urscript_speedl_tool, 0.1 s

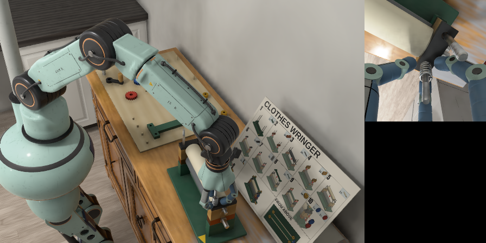R 96 885 667, 3 100 3, 34 2 -94, 28, tips 0 -21 147, 19 11 147, -19 11 146. Base. Camera 1061, 0 67 74, 100 -1 0

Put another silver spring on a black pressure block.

speedl(in_tool([0.003, -0.001, -0.070, 0.00, 0.00, 0.00]), a=5)
rq_move(205)
set_thumb([0.000, 0.000, 0.000])
set_index([0.000, 0.000, 0.000])
set_middle([0.000, 0.000, 0.000])
set_base([0.000, 0.000, 0.00])
